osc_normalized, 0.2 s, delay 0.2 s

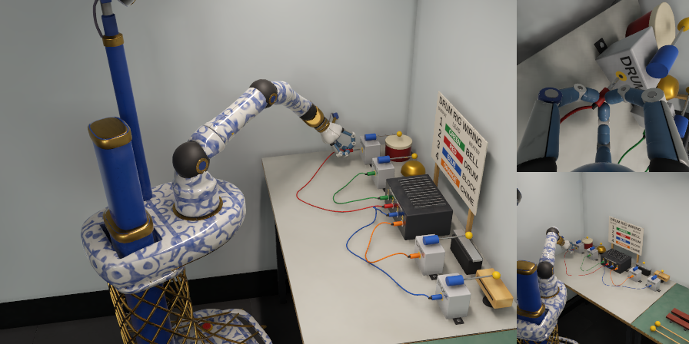R 767 122 48, 58 -31 -75, -7 -94 34, 11, tips 0 -15 133, 10 6 131, -12 9 132. Base. Camera -485 -1413 1188, 41 75 -53, 86 -51 -6

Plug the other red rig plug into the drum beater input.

[0.020, -0.020, -0.008, 0.000, 0.000, 0.000, 0.89, 0.000, 0.000, 0.000, 0.000, 0.000, 0.000, 0.000, 0.000, 0.000, 0.000, 0.000, 0.000]
